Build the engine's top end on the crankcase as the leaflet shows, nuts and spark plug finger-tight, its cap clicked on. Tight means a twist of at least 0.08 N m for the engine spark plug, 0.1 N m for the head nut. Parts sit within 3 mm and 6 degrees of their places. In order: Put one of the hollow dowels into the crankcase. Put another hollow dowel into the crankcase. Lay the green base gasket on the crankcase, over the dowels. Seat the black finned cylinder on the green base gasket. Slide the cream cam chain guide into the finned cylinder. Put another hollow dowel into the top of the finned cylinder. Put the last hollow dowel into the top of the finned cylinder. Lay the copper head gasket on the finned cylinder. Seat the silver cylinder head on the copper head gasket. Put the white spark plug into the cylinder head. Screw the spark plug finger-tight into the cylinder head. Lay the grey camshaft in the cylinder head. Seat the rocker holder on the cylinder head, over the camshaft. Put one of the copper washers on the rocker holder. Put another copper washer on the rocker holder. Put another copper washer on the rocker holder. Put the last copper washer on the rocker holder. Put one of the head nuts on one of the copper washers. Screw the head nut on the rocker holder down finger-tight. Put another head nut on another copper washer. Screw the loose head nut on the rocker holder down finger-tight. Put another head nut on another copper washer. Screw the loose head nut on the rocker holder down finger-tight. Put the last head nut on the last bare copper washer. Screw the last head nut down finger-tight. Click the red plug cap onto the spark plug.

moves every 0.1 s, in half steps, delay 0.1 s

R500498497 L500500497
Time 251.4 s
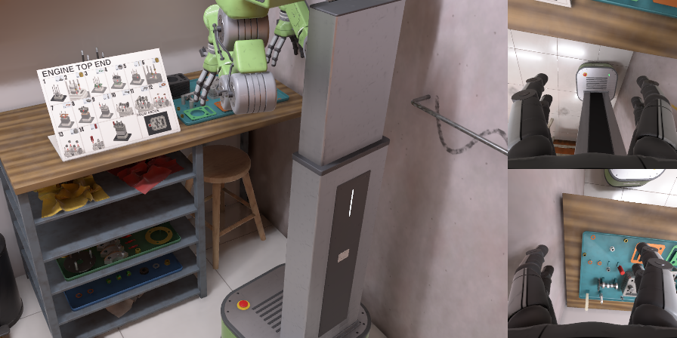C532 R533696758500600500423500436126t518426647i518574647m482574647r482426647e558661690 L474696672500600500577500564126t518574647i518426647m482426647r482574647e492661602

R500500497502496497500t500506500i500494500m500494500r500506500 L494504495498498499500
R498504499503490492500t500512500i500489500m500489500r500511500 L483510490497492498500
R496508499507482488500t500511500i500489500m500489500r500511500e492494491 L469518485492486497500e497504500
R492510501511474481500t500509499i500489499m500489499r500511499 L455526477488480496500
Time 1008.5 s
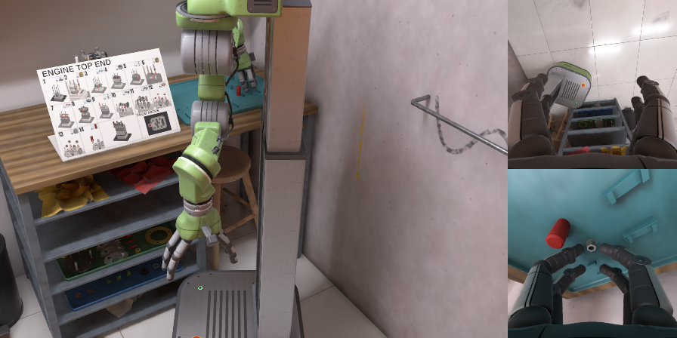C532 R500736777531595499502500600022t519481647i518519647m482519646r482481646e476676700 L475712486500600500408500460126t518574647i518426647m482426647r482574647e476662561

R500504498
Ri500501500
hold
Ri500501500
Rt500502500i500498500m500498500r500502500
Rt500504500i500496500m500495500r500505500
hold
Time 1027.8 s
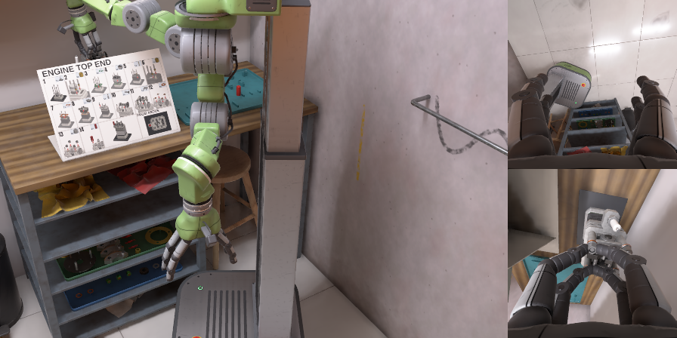C532 R357685731514598512434500575006t519489646i518511645m482506645r482496645e415636685 L474712486500600500408500460126t518574647i518426647m482426647r482574647e476663561

hold
R502498498500504500500
hold
hold
Rt500522488i500470483m500471481r500530480
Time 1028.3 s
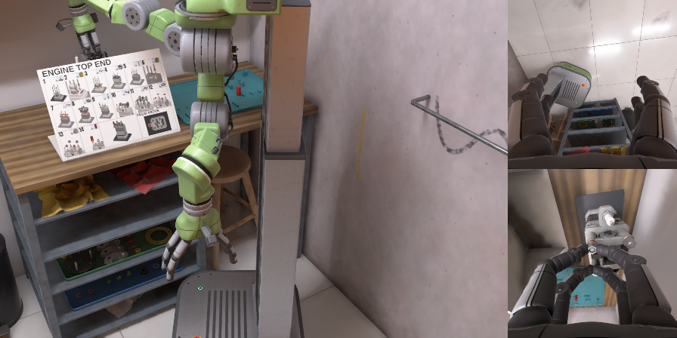C532 R357685730514599508450500587006t519489646i518511645m482506645r482496646e414634686 L474712486500600500408500460126t518574647i518426647m482426647r482574647e476663561

Rt500508497i500489496m500489495r500511495
Rt500499500i500500501m500501500r500499500
Rt500499500i500501500r500499500
Rt500498500i500501500m500501500r500499500
Rt500498499i500502499m500501499r500499499
R502498498t500495500i500504500m500506500r500494500
Rt500495500i500506500m500508500r500490500
Rt500497501i500504501m500508501
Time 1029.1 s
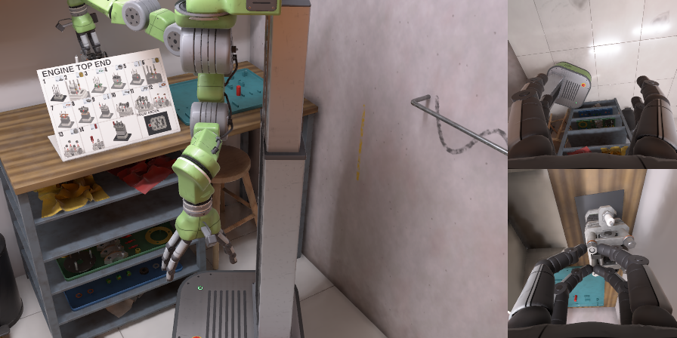C532 R357685730514599508450500587014t519485646i518515646m482509645r482493646e414634686 L474712486500600500408500460126t518574647i518426647m482426647r482574647e476663561

Rt500500501i500501500r500493500
R502498500500492500500t500501500i500499500
R498498504502454498500
R494498506506412494500
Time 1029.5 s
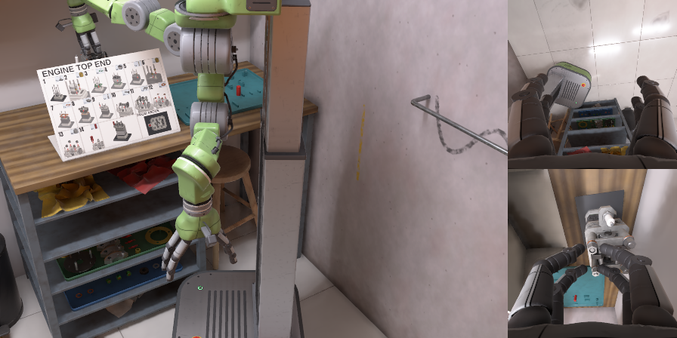C532 R357685730514599508448500585020t519482647i518518647m482517646r482483646e414634686 L474712486500600500408500460126t518574647i518426647m482426647r482574647e476663561

R490496504510390494500
R490496502514386494500
R490496498516386496500
R490498496516386500500
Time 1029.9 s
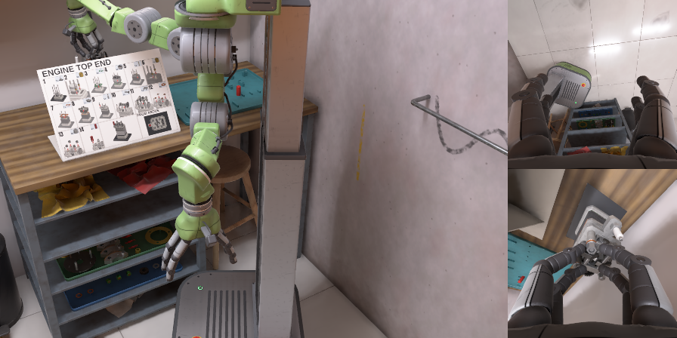C532 R355685732507597523404499529019t519483646i518518646m482517646r482483646e416645682 L474712486500600500408500460126t518574647i518426647m482426647r482574647e476663561

R492498494514386502500
R494498494512386504500
R496496492510386506500
R496498490508386506500
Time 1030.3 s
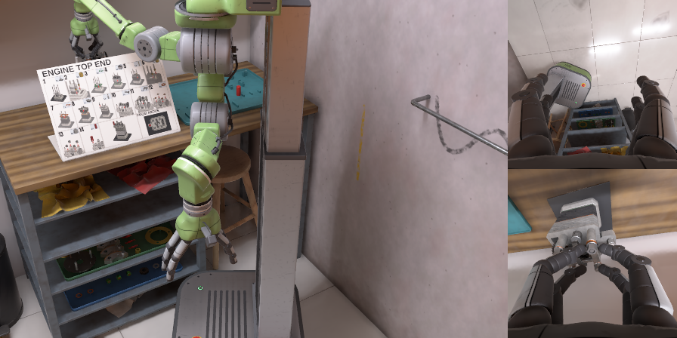C532 R352685731482594529414499449019t519483646i518518646m482517646r482483646e424658679 L475712485500600500408500460126t518574647i518426647m482426647r482574647e476663561

R498498492504386506500
R498498492502384504500
R500498490500384502500
R502498490500386498500
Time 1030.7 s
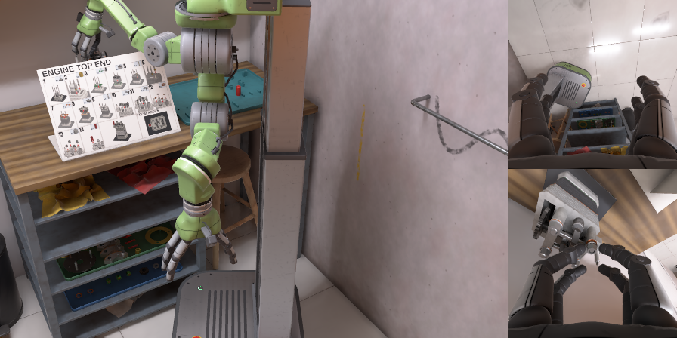C532 R350684729462592508480500402019t519483646i518518646m482517646r482482646e429662684 L475712485500600500408500460126t518574647i518426647m482426647r482574647e476663561

R504498490502386496500
R506498490504386494500
R508498490506386492500e457448535
R510498490510386492500e454436523 Le500506500
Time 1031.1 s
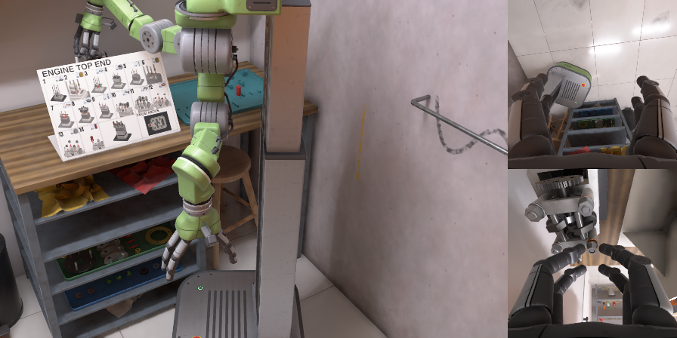C532 R351685726471593479560500420019t519483646i518518646m482517646r482482646e424653693 L474712486500600500408500460126t518574647i518426647m482426647r482574647e476663561

R510498490512386494500
R512496492514394498500
R510500494510434500500
R506496496504476500500
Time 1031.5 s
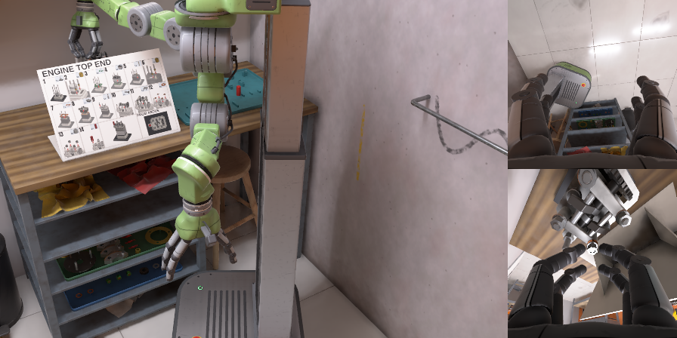C532 R353685724497596473599500490019t519483646i518518646m482517646r482482646e415642696 L474712486500600500408500460126t518574647i518426647m482426647r482574647e476663561

hold
hold
Rt500502500i500498500m500498500r500502500
Rt500504500i500495500m500496500r500504500
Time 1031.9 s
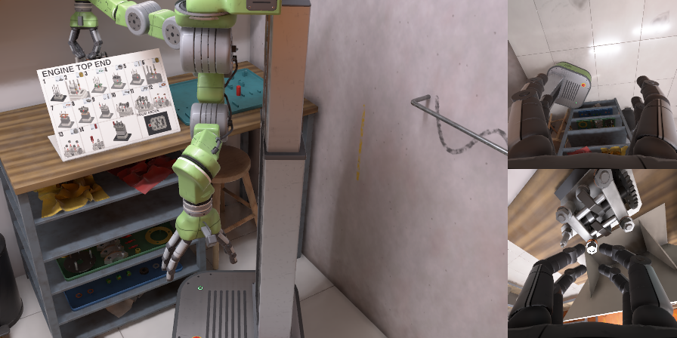C532 R354685724500597474600500500019t519483646i518518646m482517646r482482646e414641695 L475712486500600500408500460126t518574647i518426647m482426647r482574647e476663561

Rt500504500m500496500
Rt500504500i500495500m500495500r500504500
Rt500504500i500495500m500495500r500504500
Rt500499500i500500499m500495500r500504500
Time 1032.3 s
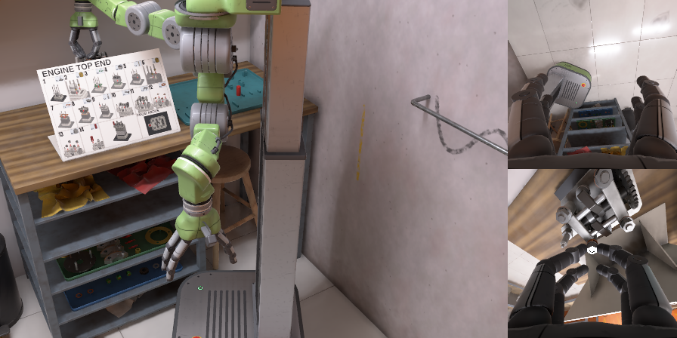C532 R353685724500597474600500500012t519486646i518514647m482513646r482486646e414641695 L474712486500600500408500460126t518574647i518426647m482426647r482574647e476663561

Rt500499500i500500499m500495500r500504501
Rm500495500r500504500
Rm500495500r500505500
Ri500501500r500505500
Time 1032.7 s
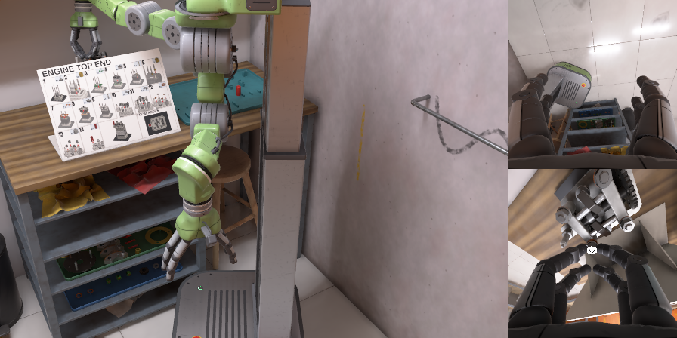C532 R354685724500597474600500500012t519486647i518514646m482507647r482490647e414641695 L474712486500600500408500460126t518574647i518426647m482426647r482574647e476663561

R502498498500506500500t500511496i500485494m500486493r500515493
R498498500494542500500t500523489i500470484m500471481r500529481
R494496502490580502500t500530483i500460474m500461470r500539470
R494496504488600506500t500528483r500537472
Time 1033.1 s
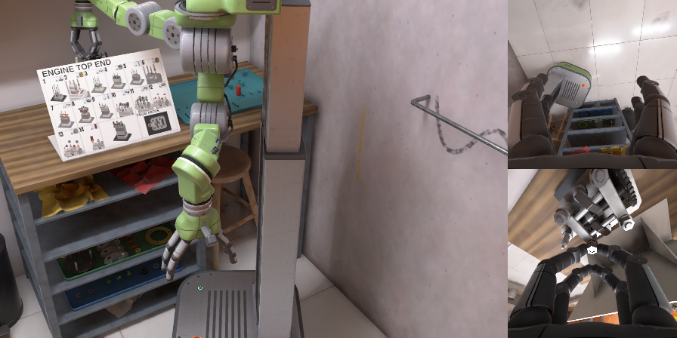C532 R353685724497596473599500488008t519488646i518512646m482505646r482494646e415642696 L474712486500600500408500460126t518574647i518426647m482426647r482574647e476663561

R496496506490606506500
R498496508492606506500
R498496506494604508500
R500496506496598508500
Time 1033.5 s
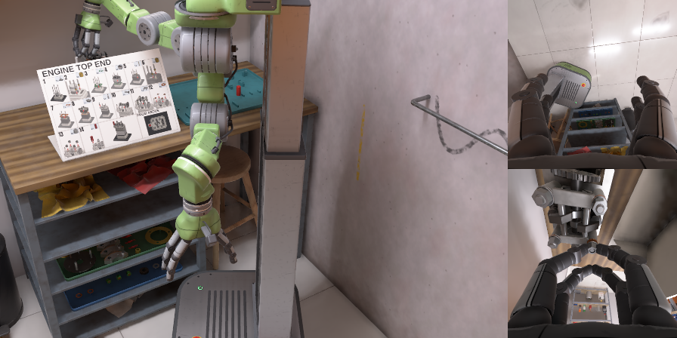C532 R350685726473594478564500423006t519489646i518511645m482504646r482495645e424650693 L475712486500600500408500460126t518574647i518426647m482426647r482574647e476663561

R502498506498592504500
R502498504500586502500
R504498504500582500500
R504498504500580498500
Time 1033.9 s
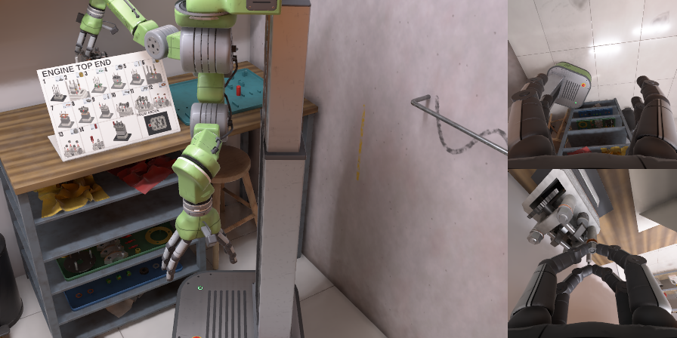C532 R350685728461592500500500400006t519489646i518511645m482504646r482495645e430658685 L474712486500600500408500460126t518574647i518426647m482426647r482574647e476663561

R504498504500582498500
R506498504498592496500
R508498506496602494500
R508500504494604492500
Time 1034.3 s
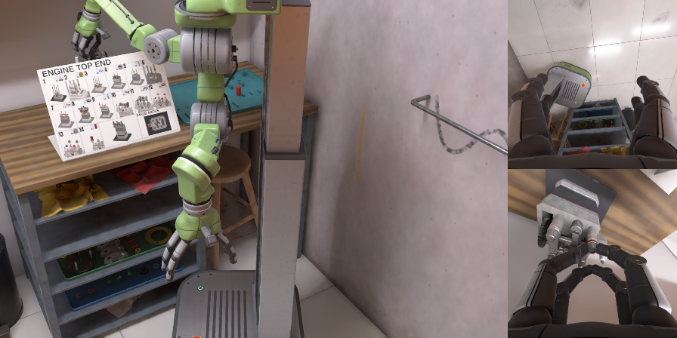C532 R351685730469593521441499419006t519489646i518511645m482504646r482495645e429658679 L474712486500600500408500460126t518574647i518426647m482426647r482574647e476663561

R508498504492598492500
R510498502490592496500
R510498502490586498500
R510500500488584500500
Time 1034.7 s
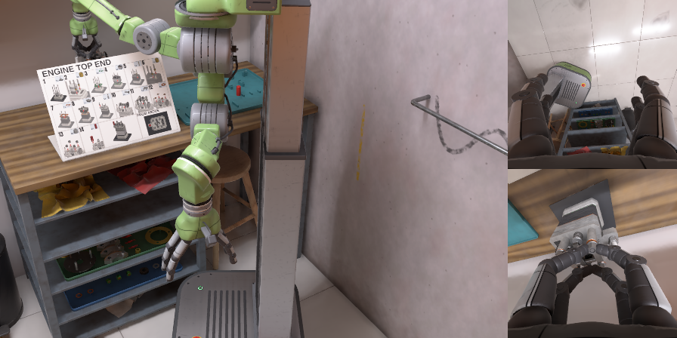C532 R353685732493595530402500478006t519489646i518511645m482504646r482495645e422649679 L474712486500600500408500460126t518574647i518426647m482426647r482574647e476663561

R512500498488584500500
R512500498490586502500
R512500496490590504500e482462520
R512500492490598508500e486480522
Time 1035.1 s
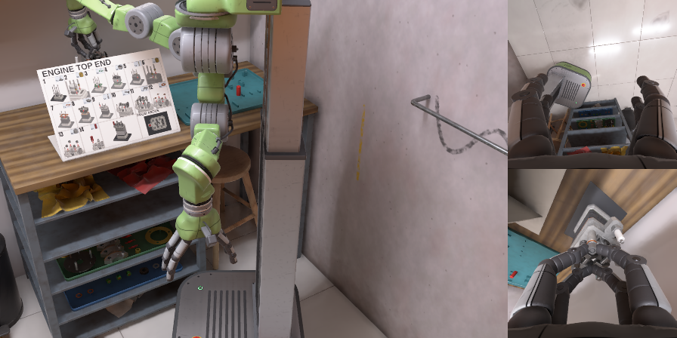C532 R355685732509597521408500539006t519489646i518511645m482504646r482495645e416638682 L475712486500600500408500460126t518574647i518426647m482426647r482574647e476663561

R512500490492598508500e490488520
R508498492496566504500e494492512
R504498496
hold
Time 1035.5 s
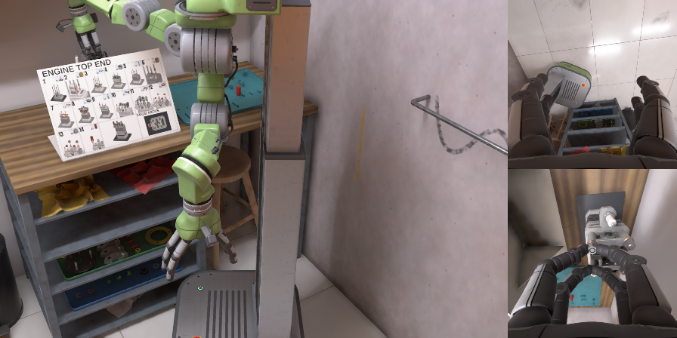C532 R357686730514599508448500586006t519489646i518511645m482504646r482495645e414634686 L475712486500600500408500460126t518574647i518426647m482426647r482574647e476663561

hold
Rt500515493i500479490m500479488r500521489
Rt500499500i500499500m500499500r500501500
Ri500501500m500501500r500499500
Rt500499500i500501500m500501500r500499500
Rt500499499i500501499m500501499r500499499
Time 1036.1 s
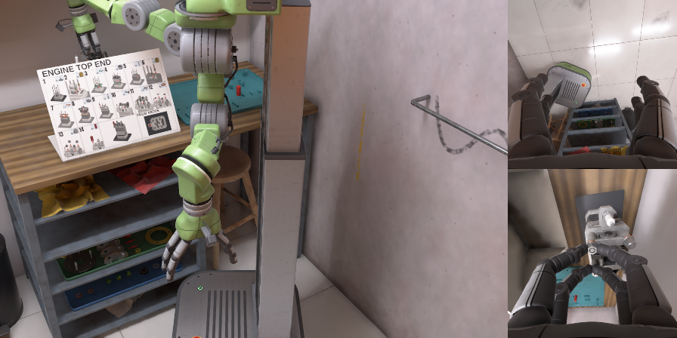C532 R357686730514599508450500586011t519487646i518514646m482506647r482493646e414634686 L474712486500600500408500460126t518574647i518426647m482426647r482574647e476664561

Rt500498499i500502499m500502499r500498499
Rt500494500i500505500m500509500r500492500
Ri500506501m500510501r500491501
Rt500497501i500503501
Rt500501501i500500501
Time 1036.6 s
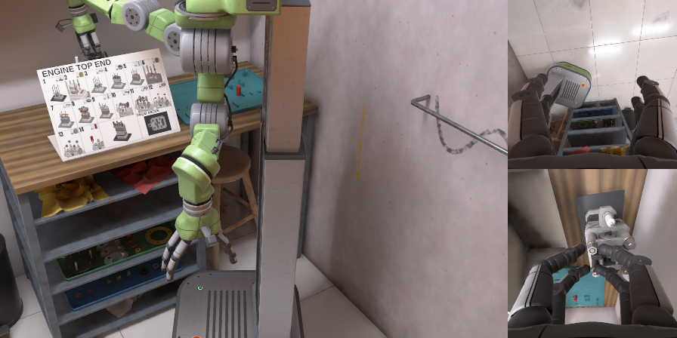C532 R357686730514599508450500586020t519482646i518518646m482513646r482487646e414634686 L474712486500600500408500460126t518574647i518426647m482426647r482574647e476664561

R500498502502476500500m500502500
R496498504504432496500t500501500
R492498504508398494500
R490496504512388494500
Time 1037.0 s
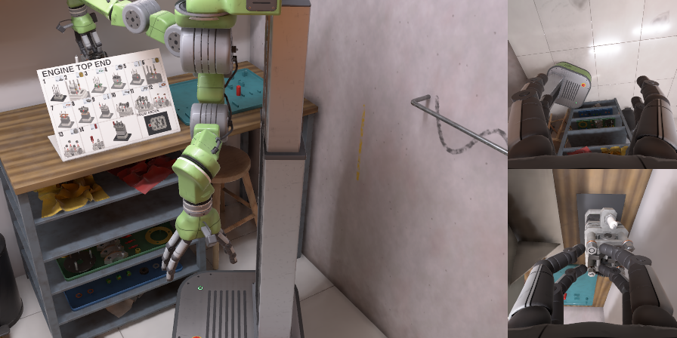C532 R357686731513598512432500573019t519483647i518518647m482517647r482483647e414637685 L474712486500600500408500460126t518574647i518426647m482426647r482574647e476664561

R490496500514386496500
R490496498516386498500
R490498496516386500500
R492498494514386502500
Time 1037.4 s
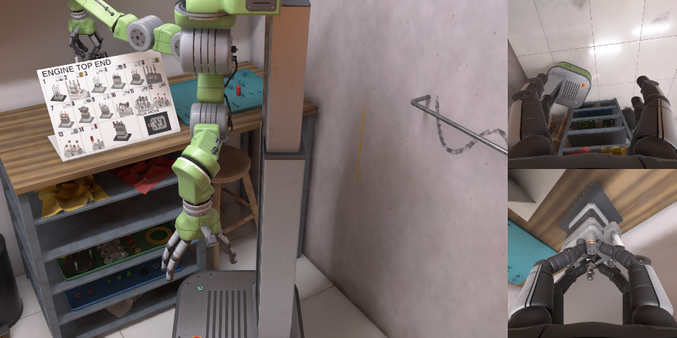C532 R353685732499596528400499499019t519483646i518518647m482517647r482483647e419651681 L474712486500600500408500460126t518574647i518426647m482426647r482574647e476664561

R494498492512386504500
R496498492508386506500
R498498490506384506500
R498498490502384506500
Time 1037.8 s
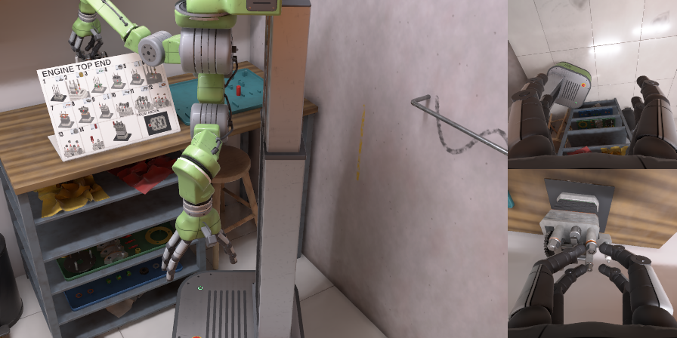C532 R351685730473593524434500425019t519483646i518518647m482517647r482483647e427661680 L475712485500600500408500460126t518574647i518426647m482426647r482574647e476664561

R498498490500386504500
R500498490500386500500
R504498490500386496500
R506498490502386494500
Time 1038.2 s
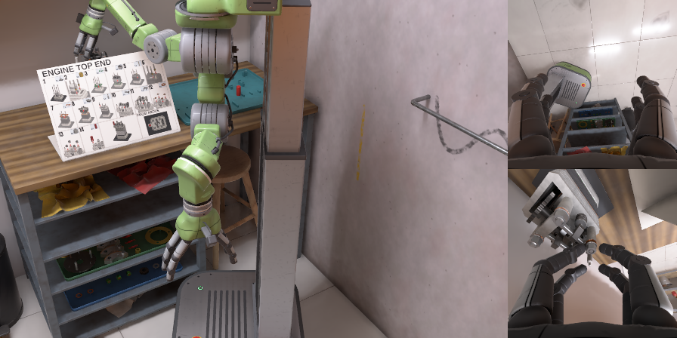C532 R350685727462592496512500401019t519483646i518518647m482517647r482483647e428660687 L475712486500600500408500460126t518574647i518426647m482426647r482574647e476664561

R506498490506386494500
R508498490508386494500
R510496490512386494500e456430515 Le500502500
R512498492514388496500
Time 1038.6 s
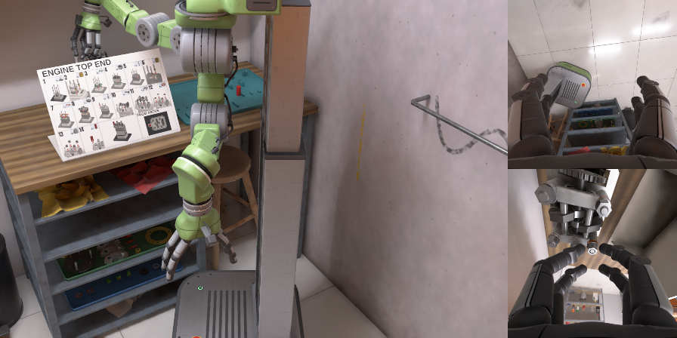C532 R351685725481594473582500443019t519483646i518518647m482517647r482483647e420649695 L474712486500600500408500460126t518574647i518426647m482426647r482574647e476664561

R512498494512412498500
R508498496506456498500
R504496498
R504498498502500500500
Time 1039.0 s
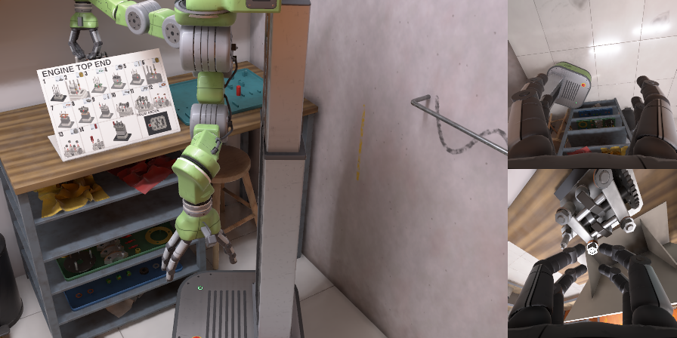C532 R353685724500597474600500500019t519483646i518518647m482517647r482483647e414640695 L474712486500600500408500460126t518574647i518426647m482426647r482574647e476664561

hold
hold
Rt500505500i500495500m500495500r500505500
hold
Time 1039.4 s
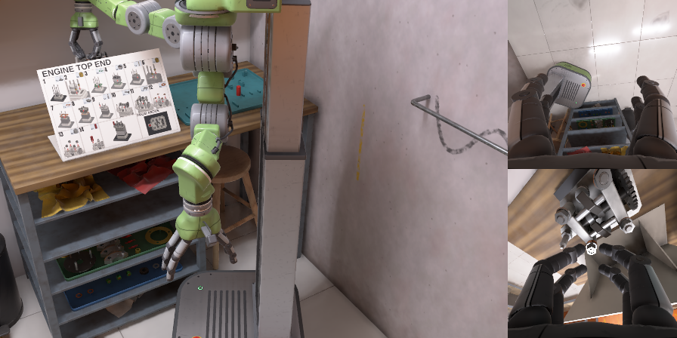C532 R354685724500597475600500500019t519483646i518518647m482517647r482483647e414641695 L475712486500600500408500460126t518574647i518426647m482426647r482574647e476664561

Ri500495500m500495500r500505500
Rt499500500i500495500m500495500r500506500
Rt500499500i500499500m500495500r500505500
Rm500495500r500506500
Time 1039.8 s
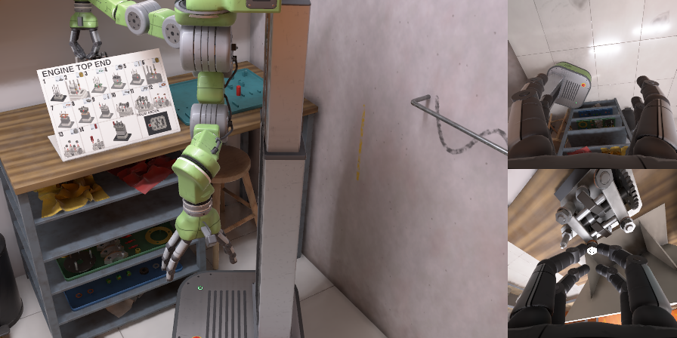C532 R353685724500597475600500500012t518486647i518514647m482512647r482488647e414641695 L474712486500600500408500460126t518574647i518426647m482426647r482574647e476664561

Rm500494500r500506500
Rt500502499i500497499m500498499r500502499
Rt500513495i500481492m500484492r500516492
Rt500523488i500467481m500470480r500530480
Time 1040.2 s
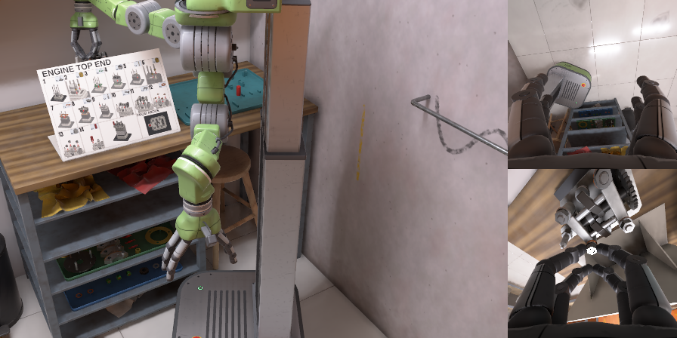C532 R354685724500597475600500500012t519485647i518513647m482507647r482493647e414641695 L474712486500600500408500460126t518574647i518426647m482426647r482574647e476664561

R500496498496522502500t500529483i500459472m500463472r500538471
R496496500492564502500r500536472
R494496504488596504500i500464475m500464473r500536472
R494496506488606506500i500464476r500536473
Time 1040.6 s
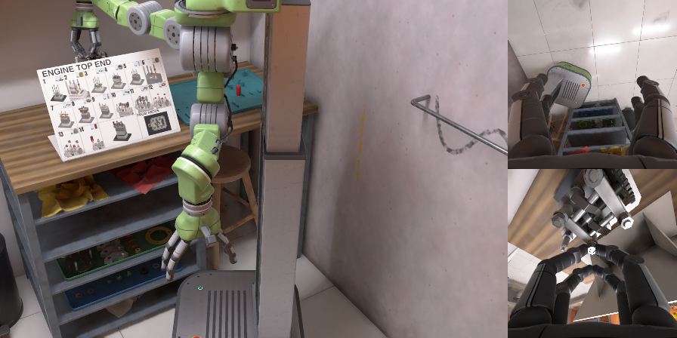C532 R353685724494596472598500479004t519489645i518508645m482505645r482496645e416642695 L474712486500600500408500460126t518574647i518426647m482426647r482574647e476664561

R496496506490606506500
R496498508494606506500
R498498508496600508500
R500498506498594506500
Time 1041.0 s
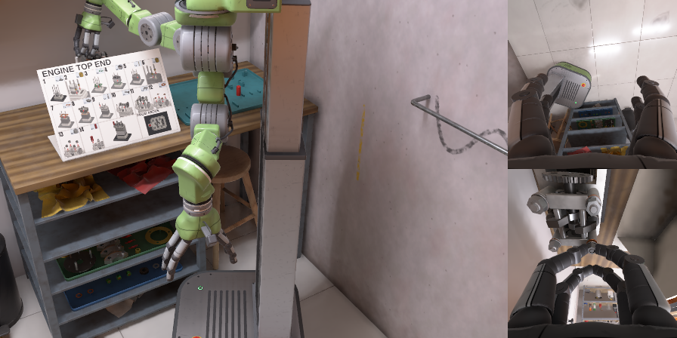C532 R350685726470593480555500417004t519489645i518509645m482505645r482496645e425650691 L475712486500600500408500460126t518574647i518426647m482426647r482574647e476664561

R500498506498586504500
R502498506500582502500
R504498506500580500500
R504500506500580498500
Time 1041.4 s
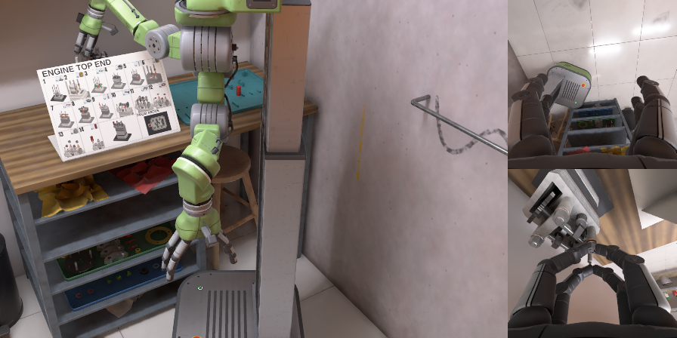C532 R350685728461592503493500400005t519488646i518509646m482505645r482496645e431657684 L474712486500600500408500460126t518574647i518426647m482426647r482574647e476664561

R504500506498586496500
R506500506496598494500
R508500508494604494500
R510500506494600494500
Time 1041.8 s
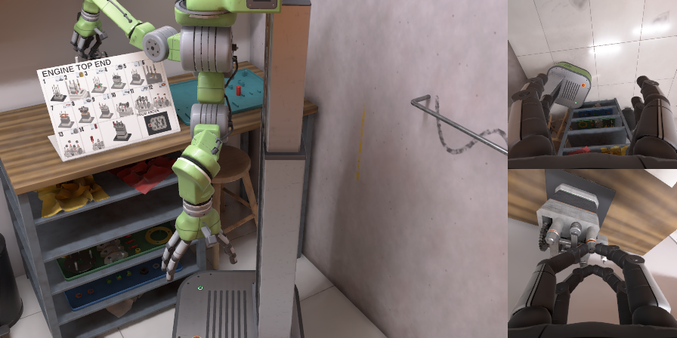C532 R351685730472593523434499425006t519488646i518510646m482505645r482496645e429656679 L474712485500600500408500460126t518574647i518426647m482426647r482574647e476664561

R510500504492594494500i500461474
R510500504490590496500
R512500502490586500500
R512500500490584500500
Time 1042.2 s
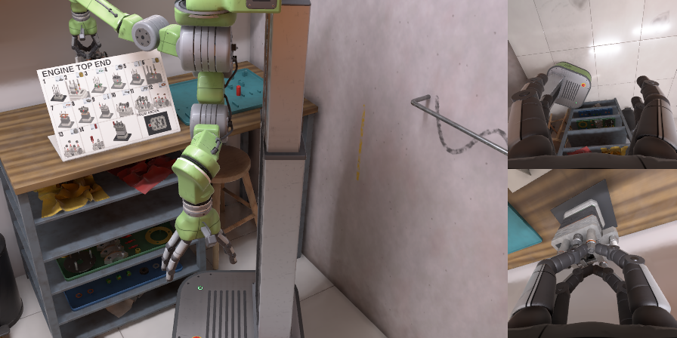C532 R353685732496596529401500485006t518488646i518510646m482505645r482496645e421646679 L474712485500600500408500460126t518574647i518426647m482426647r482574647e476664561

R514502498488586502500
R514502496488588504500e478468522
R514502494490594506500e480486522
R514500492492602506500e484488522
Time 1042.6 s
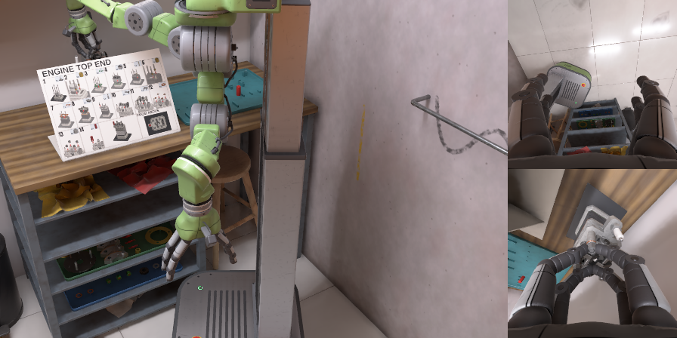C532 R355686732510598519412500547006t518488646i518510646m482505645r482496645e416637683 L474712486500600500408500460126t518574647i518426647m482426647r482574647e476664561

R510500492494584506500e492490516
R506500494496542502500
hold
R502500498500500500500
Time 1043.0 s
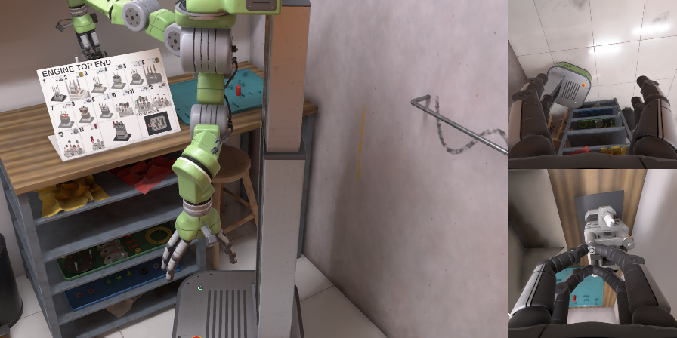C532 R357686730514599508450500586006t518488646i518510646m482505645r482496645e414635686 L475712486500600500408500460126t518574647i518426647m482426647r482574647e476664561

hold
hold
Rt500515493i500478489m500480489r500520489
R502500498500500500500t500499500i500499500m500499500r500501500
Ri500501500m500501500r500499500
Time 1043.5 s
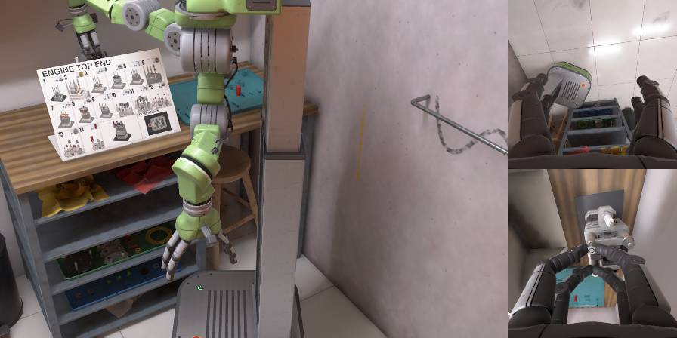C532 R357686730514599508450500587007t518488646i518511646m482505645r482495645e414635686 L475712486500600500408500460126t518574647i518426647m482426647r482574647e476664561

Rt500499500i500501500m500501500r500499500
Rt500499499i500501499m500501499r500499499
Rt500498499i500501499m500502499r500498499
Rt500494500i500504500m500508500r500491500
Rt500495501i500505500m500508501r500491501
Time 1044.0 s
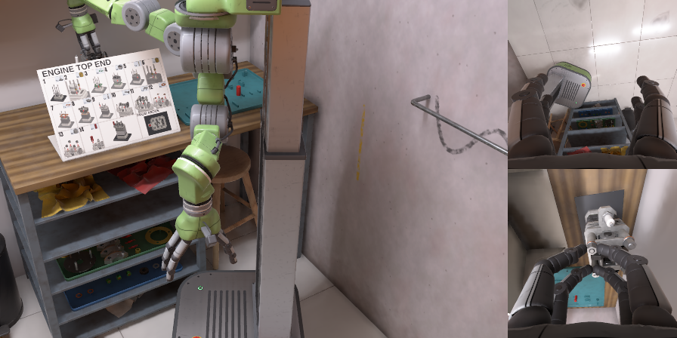C532 R357686730514599508450500587012t518486646i518513646m482508645r482493646e414635686 L474712486500600500408500460126t518574647i518426647m482426647r482574647e476664561

Rt500498501i500504500m500507501r500492501
Rt500501501i500502500m500504501
R500496500502476500500
R496496504504430496500r500499500
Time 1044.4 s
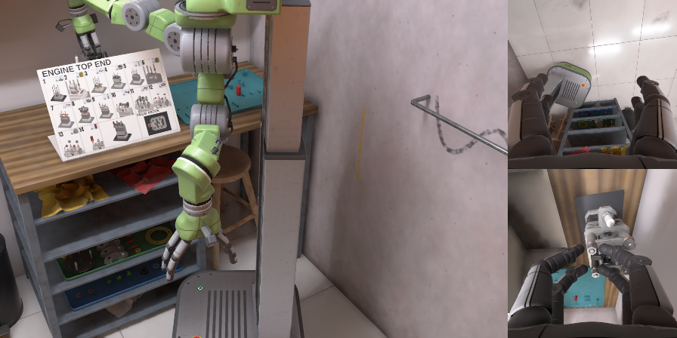C532 R357686730514599508450500587020t518482646i518518646m482516646r482484646e414635686 L474712486500600500408500460126t518574647i518426647m482426647r482574647e476664561

R492498506508398494500
R490498504512388494500m500501500
R490496500514386496500
R490496496516386498500
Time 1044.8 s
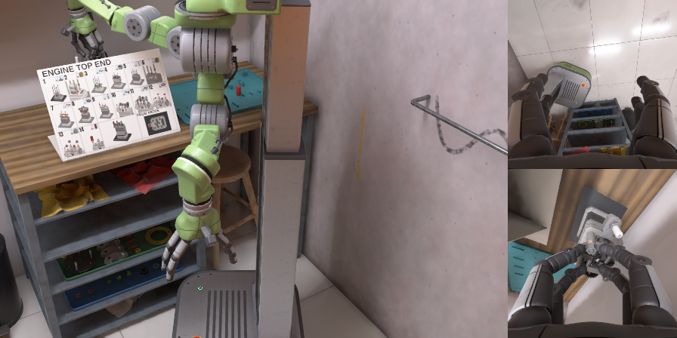C532 R355686732508597521408499540020t518482647i518518646m482517646r482483646e416644683 L474712486500600500408500460126t518574647i518426647m482426647r482574647e476664561

R492496496516386500500
R492498494514386502500
R494498492512386504500
R496498492508384506500
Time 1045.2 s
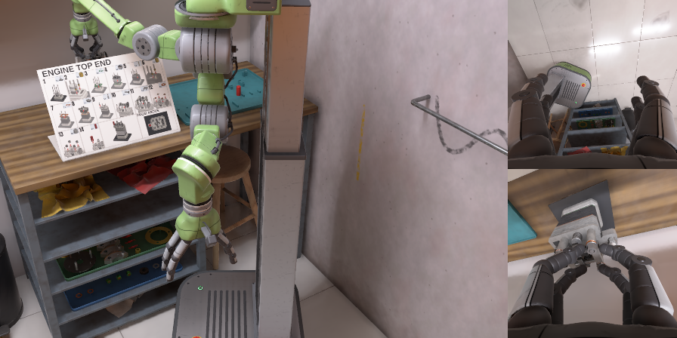C532 R352685731486595529409499459020t518482647i518518646m482518646r482483646e423657679 L475712485500600500408500460126t518574647i518426647m482426647r482574647e476664561

R498498492506386506500
R498498490502386506500
R498498490500384504500
R500498490500384500500
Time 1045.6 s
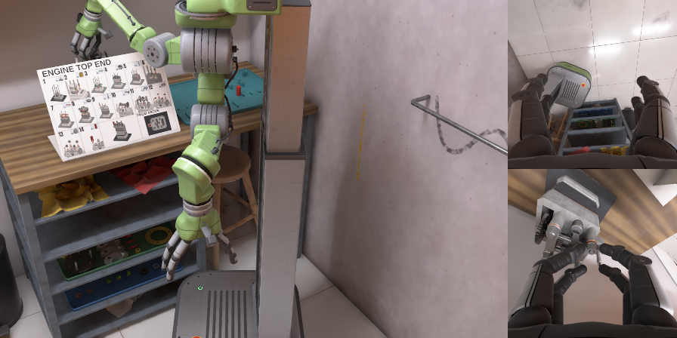C532 R350685729464592512470500405020t518482647i518518646m482518646r482483646e429663683 L475712486500600500408500460126t518574647i518426647m482426647r482574647e476664561

R502500490502386496500
R506498490502386494500
R508498490504386494500
R508498490508386494500
